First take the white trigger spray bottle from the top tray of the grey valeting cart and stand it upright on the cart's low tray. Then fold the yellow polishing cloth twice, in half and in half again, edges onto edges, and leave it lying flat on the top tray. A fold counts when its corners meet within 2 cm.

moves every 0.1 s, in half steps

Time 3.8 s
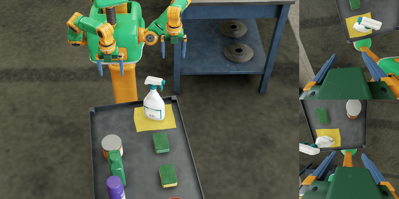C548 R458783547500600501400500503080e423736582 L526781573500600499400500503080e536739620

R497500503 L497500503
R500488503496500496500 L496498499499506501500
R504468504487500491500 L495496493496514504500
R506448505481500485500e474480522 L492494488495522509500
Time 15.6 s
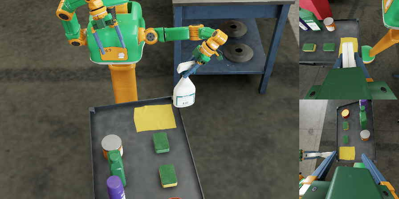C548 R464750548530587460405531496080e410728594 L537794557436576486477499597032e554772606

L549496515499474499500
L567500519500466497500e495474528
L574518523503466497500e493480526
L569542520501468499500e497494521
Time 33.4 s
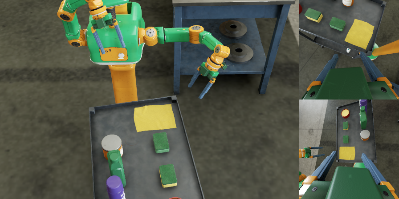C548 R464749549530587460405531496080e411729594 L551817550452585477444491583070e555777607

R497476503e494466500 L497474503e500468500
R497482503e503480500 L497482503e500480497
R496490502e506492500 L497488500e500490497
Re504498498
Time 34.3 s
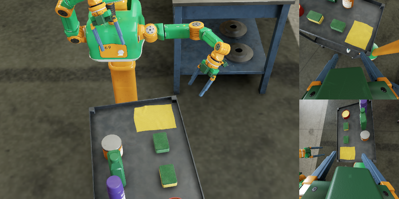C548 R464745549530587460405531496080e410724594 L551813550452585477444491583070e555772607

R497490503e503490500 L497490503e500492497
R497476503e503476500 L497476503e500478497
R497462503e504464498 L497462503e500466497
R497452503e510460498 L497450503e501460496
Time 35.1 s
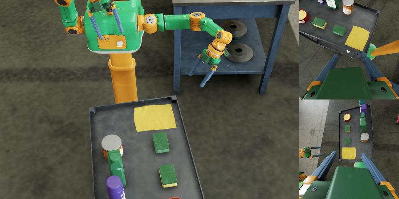C548 R464730549530587460405531496080e412710594 L551798550452585477444491583070e555758607

R496460502e503460500 L497460503e500462500
R497462503e501460499 L497460503e500460500
R497460503e503460500 L497460503e500460497
R497462503e501460499 L497462503e500460497
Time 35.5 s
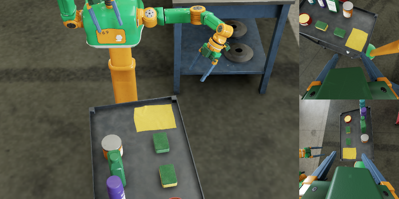C548 R464720549530587460405531496080e412701594 L551788550452585477444491583070e555749607

R497472503e492458500 L497470503e500460500
R497486503e492472500 L497484503e500474500
hold
hold
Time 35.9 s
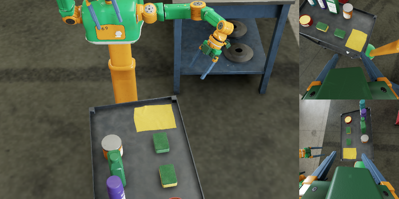C548 R464717549530587460405531496080e410695594 L551785550452585477444491583070e555744607

hold
hold
L490512502503492497497
L482528502507484495500
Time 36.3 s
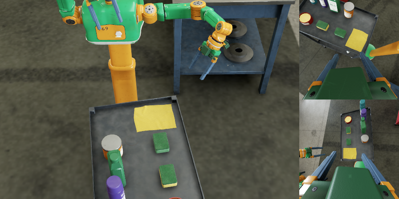C548 R464717549530587460405531496080e410695594 L550788549454586477441490580067e555743608

L475542501511476494494
L470552503514472491489
L468556503514470491500
L469556501515470492494
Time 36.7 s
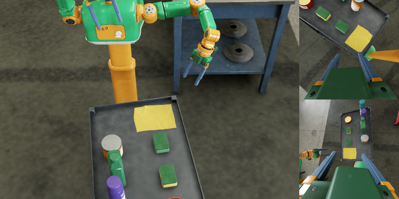C548 R464717549530587460405531496080e410695594 L545798549463590477427488567056e555741612

L469556501515468492500
L469556501514468491495
L469554501512470492500
L468554503512470492494
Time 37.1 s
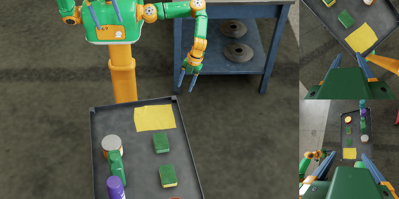C548 R464717549530587460405531496080e410695594 L538812549475595481411486544039e555742610

L468554503514470491500
L468554503515468492495
L469554501515468492500
L469556501514468491494
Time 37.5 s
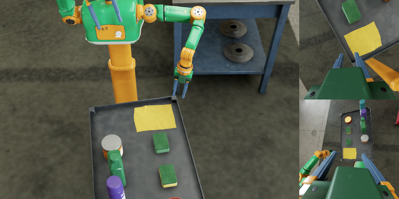C548 R464717549530587460405531496080e410695594 L531824549485598488403488521028e555749603

L468554503514468491500
L468552503514470491495
L469552504514472491500
L472546504512472492500
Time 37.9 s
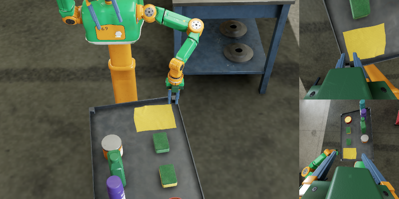C548 R464717549530587460405531496080e410695594 L525837549494600497400494497023e551758594

L480534504508480494500
L486520503504488496500
L493508502501494499500
hold
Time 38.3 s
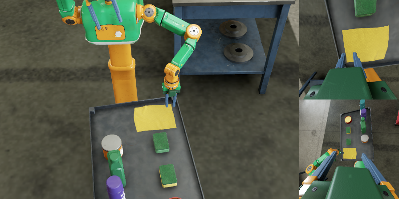C548 R464717549530587460405531496080e410695594 L523841549497600500401497489023e549763591

hold
hold
L506522503500500500497
L513544504
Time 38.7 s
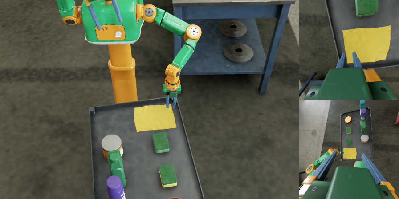C548 R464717549530587460405531496080e410695594 L523842549496600500401496489021e549764591

L514554505
L512554505
L507548504
L501538501
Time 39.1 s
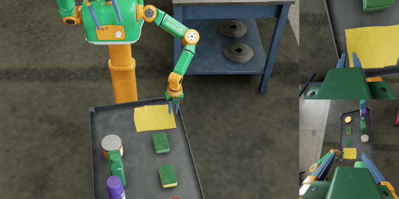C548 R464717549530587460405531496080e410695594 L526855550496600500401496489020e546769590

L499520501
hold
hold
hold
L499500501
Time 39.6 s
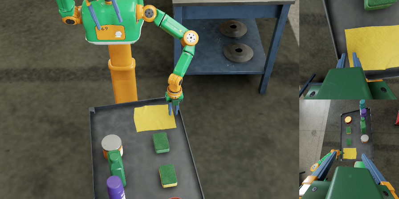C548 R464717549530587460405531496080e410695594 L526857550496600500401496489020e545770589

L499504501
L499508501
L499510501
L497510503
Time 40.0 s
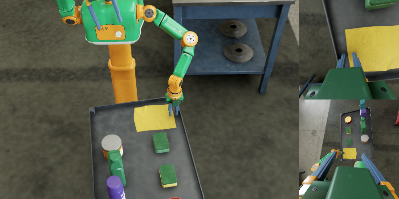C548 R464717549530587460405531496080e410695594 L526859550496600500401496489020e545771589

L497510503
L499510501
L499510501
L499500501
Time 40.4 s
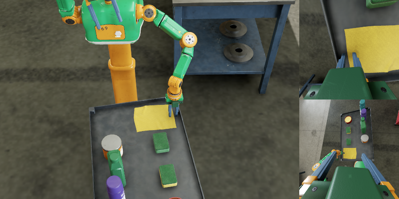C548 R464717549530587460405531496080e410695594 L526860550496600500401496489020e544772589

hold
hold
hold
hold
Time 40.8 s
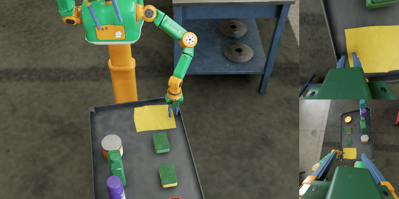C548 R464717549530587460405531496080e410695594 L526860550496600500401496489020e544772589

hold
hold
hold
L499504501500500500494
L496504502
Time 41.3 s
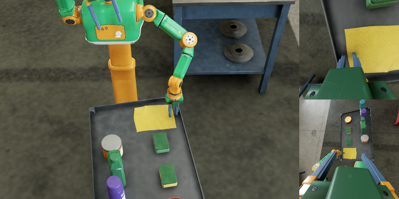C548 R464717549530587460405531496080e410695594 L526860550496600500401496489015e544772589

L494504503500500500494
L493504502
L492504500500500500495
L489504500
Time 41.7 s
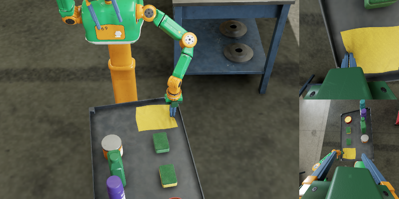C548 R464717549530587460405531496080e410695594 L525860550496600499401496488002e544772589

L489504500
L490504502
hold
hold
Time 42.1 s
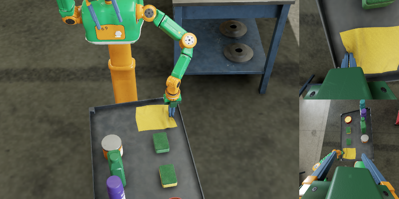C548 R464717549530587460405531496080e410695594 L524860549496600499401496489002e543773588

hold
L494496503501500493500
L490488502502500483500
L487478499503500476500
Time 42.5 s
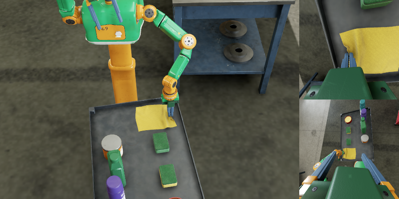C548 R464717549530587460405531496080e410695594 L523859549504600501401504489002e543773587

L483474498503498470500
L477478498503498467500
L470482497504500466500
L462486497504500469500
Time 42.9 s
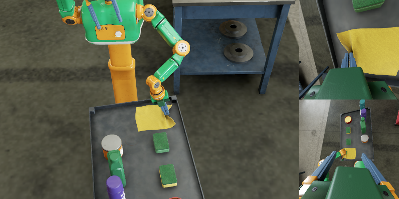C548 R464717549530587460405531496080e410695594 L517854549528596504405528489002e535777580

L453488495502500474500
L447492492501500482500
L443494494501500490500
L443496497
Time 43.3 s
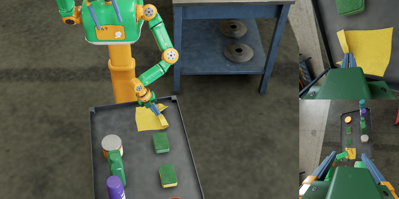C548 R464717549530587460405531496080e410695594 L506853547539592505409539489002e522781573

L449498496499500504500
L469500498
hold
hold
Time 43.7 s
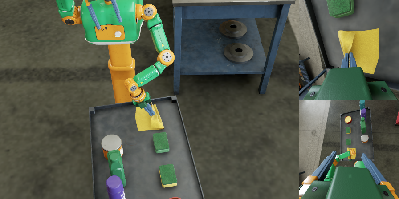C548 R464717549530587460405531496080e410695594 L501853547537593505408538489002e518782572

hold
L499500501
hold
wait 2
L496500502497496497500
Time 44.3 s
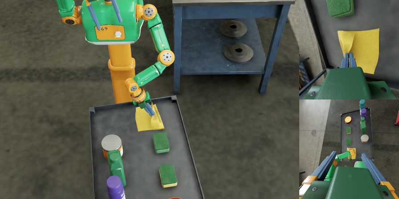C548 R464717549530587460405531496080e410695594 L501853547537593505408537489002e518782572

L493500502494488495500
L489500500491482489500
L486500501490478488500
L482500499490478488500
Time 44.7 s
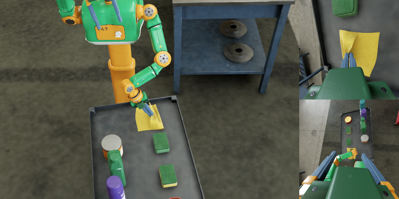C548 R464717549530587460405531496080e410695594 L499853547542591504412542478002e513784571

L477502501488478489500
L470504500490480493500
L470504500491486498500
L480502501
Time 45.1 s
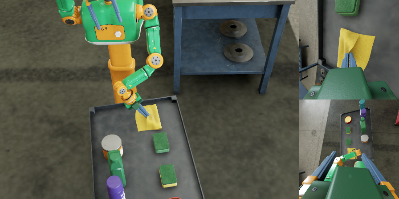C548 R464717549530587460405531496080e410695594 L493854546547588505420545461002e504785571

L493500502497498500500
L499500501
hold
L499500501500502503500
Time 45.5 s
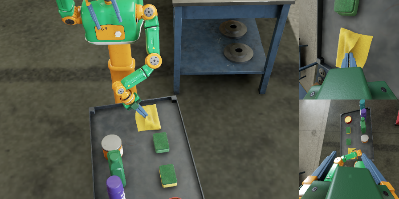C548 R464717549530587460405531496080e410695594 L492854546547588504420545459002e503785571

L496500502502506507500
L490502502503510511500
L483504503506516517500e520494496
L479506505507520522500
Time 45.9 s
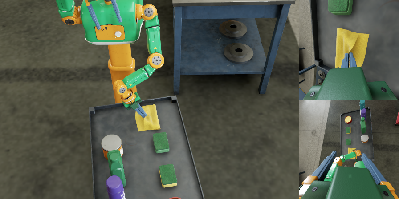C548 R464717549530587460405531496080e410695594 L491855546542591504416540465002e506785571

L477506504507522525500
L476506502507522525500
L476508502504522525500
L476510502502520527500
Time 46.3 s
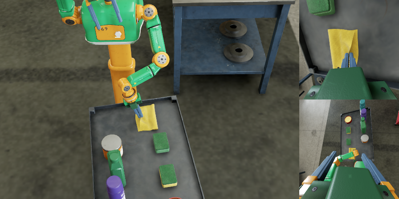C548 R464717549530587460405531496080e410696594 L485856546523597502404523483002e512784572

L480508501501514523500
L487506502501510517500
L493504502500506508500
hold
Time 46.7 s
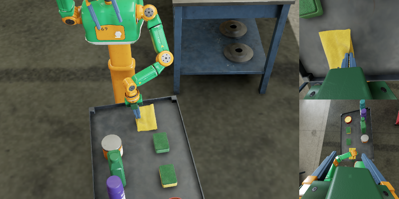C548 R464717549530587460405531496080e410696594 L482858546511599501401511492002e516784573

hold
hold
L499500501500500500512
hold
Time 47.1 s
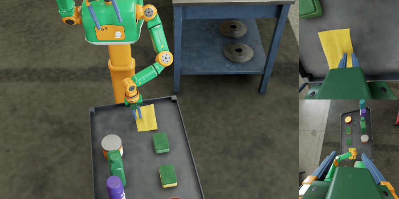C548 R464717549530587460405531496080e410696594 L482858546510599502401511492014e516784573

hold
hold
L499496501500500500508
L496490502
L494476503
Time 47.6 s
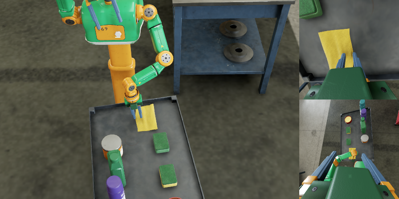C548 R464717549530587460405531496080e410696594 L482857546510599502401510492022e516784573

L496458502
L499452499500492500500
L504458496501478501500
L508470491501470501500
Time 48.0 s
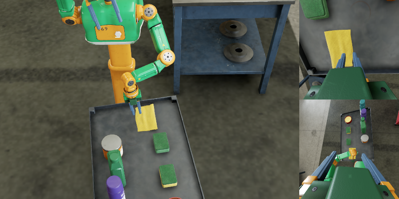C548 R464717549530587460405531496080e410696594 L482848545509600502402510485022e518782572

L510482490501466501500
L510490490503464503500
L510494490502464504500
L510496490500464503500
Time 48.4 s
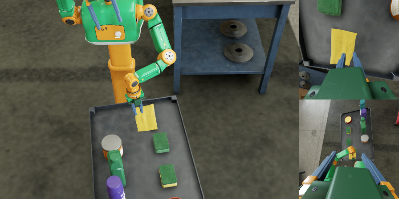C548 R464717549530587460405531496080e410696594 L483845543507600506408508463022e519781571

L510498490501464501500
L508498491501464501500
L508498491500464503500e506494497
L510498490500466503500
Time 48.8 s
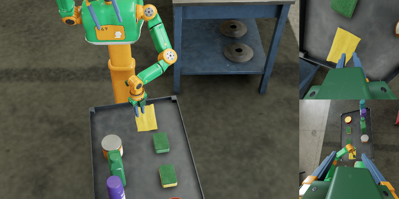C548 R464717549530587460405531496080e410696594 L486844540502600509423507436022e520781571

L510496490500466503500
L511496488500464503500
L510498490500464503500
L508498488501464501500
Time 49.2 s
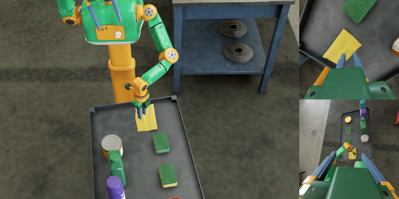C548 R464717549530587460405531496080e410696594 L488844537497599510442506418022e521780572

L508498488501466501500
L508498488500466503500
L510498490500464503500
L510498490500464503500
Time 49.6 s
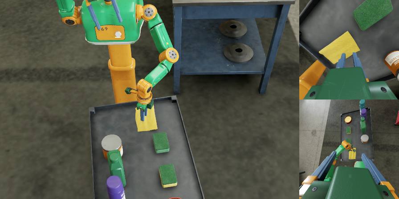C548 R464717549530587460405531496080e410696594 L490843534493599510466507406022e521780572

L508498488500464503500
L508496488500466503500
L508496488501466501500
L508498488501466501500
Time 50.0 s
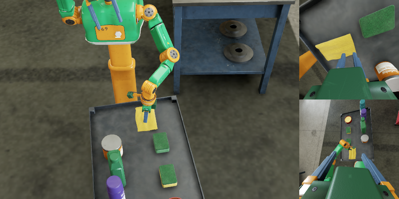C548 R464717549530587460405531496080e410696594 L492843531488599509492508401022e522780572

L507498490499468501500
L505498494499476501500
L503498497500486500500
L501500499500492500500
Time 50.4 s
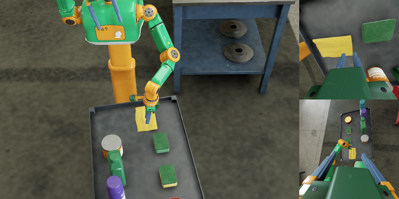C548 R464717549530587460405531496080e410696594 L494843529485599507509508401022e522780572

hold
hold
hold
L494520500500500500503
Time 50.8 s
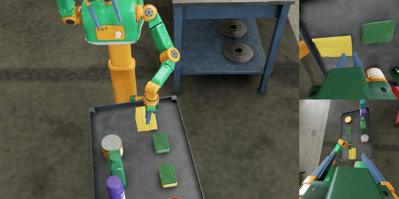C548 R464717549530587460405531496080e410696594 L494843529485599506511508401022e522780572

L491542498
L493552496
L494550497
L496544499
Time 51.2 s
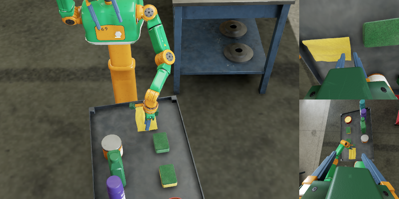C548 R464717549530587460405531496080e410696594 L493853528485599507511509401025e516782571

L497536500
L499520501
hold
L500498503499500499500
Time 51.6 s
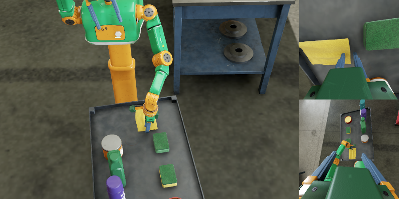C548 R464717549530587460405531496080e410696594 L493858528485599506512508401025e514783571

hold
hold
L497500503
L497506503
L499512504
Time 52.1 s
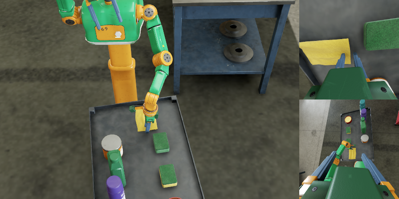C548 R464717549530587460405531496080e410696594 L493859528485599506512508401025e513783571

L499514504
L500516503
hold
L499510504500500500494
